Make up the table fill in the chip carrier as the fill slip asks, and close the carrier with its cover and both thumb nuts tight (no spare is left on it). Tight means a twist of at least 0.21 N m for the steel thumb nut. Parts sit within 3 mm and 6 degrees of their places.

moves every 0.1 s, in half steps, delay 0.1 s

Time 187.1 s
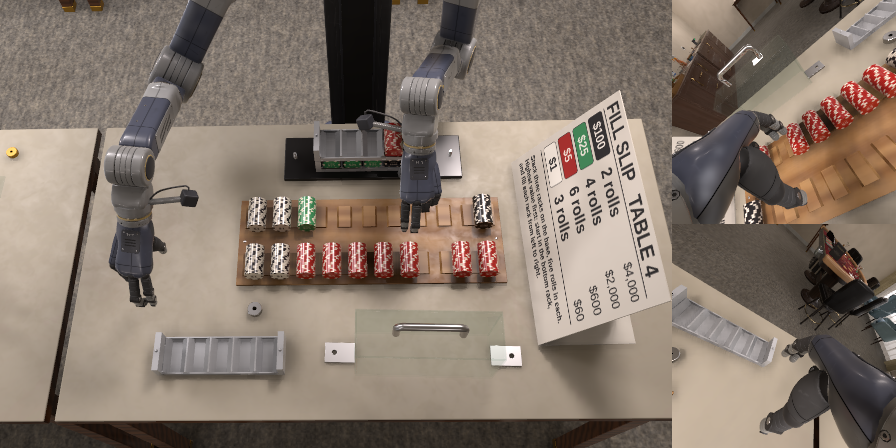C565 R402787362500600500483500401090t514494624i524599626m506599625r490540566l479539559e410764461 L524795394500600500502500600082t515502625i524405625m506405626r490460566l479461560e552784479

L508518430
L507538448
L505560472
L504566492
L502560502
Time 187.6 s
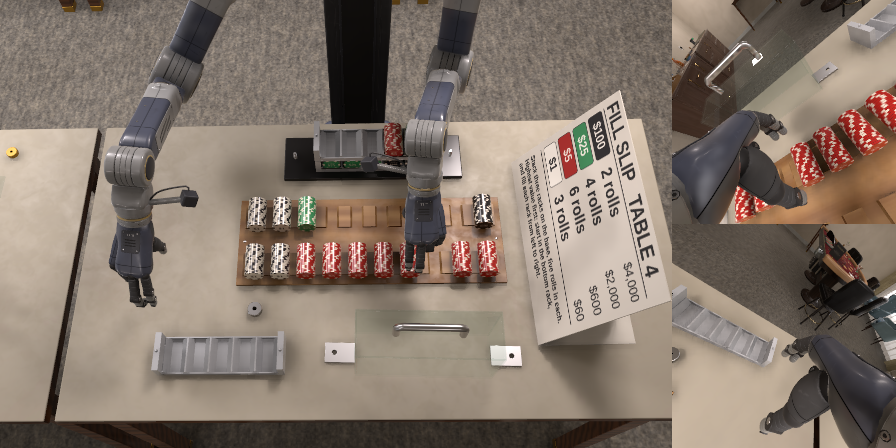C565 R402787362500600500483500401090t514494624i524599626m506599625r490540566l479539559e410764461 L526805379500600500502500600082t515502625i524405625m506405626r490460566l479461560e551783475

L502548504
L502538504
L502526502
L502518502
L502508502
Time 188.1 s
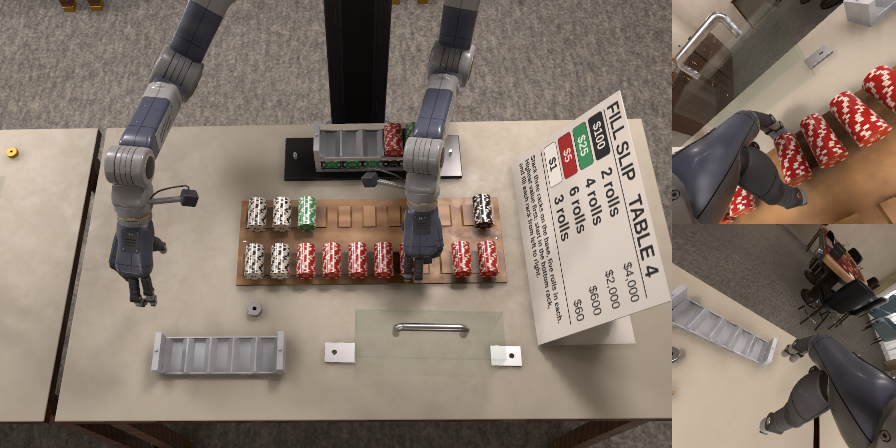C565 R402787362500600500483500401090t514494624i524599626m506599625r490540566l479539559e410764461 L526816379500600500502500600082t515502625i524405625m506405626r490460566l479461560e552783478

hold
hold
Lt500496500i500505500m500505500
hold
Lt500496500i500505500
Lt500496500i500505500m500505500
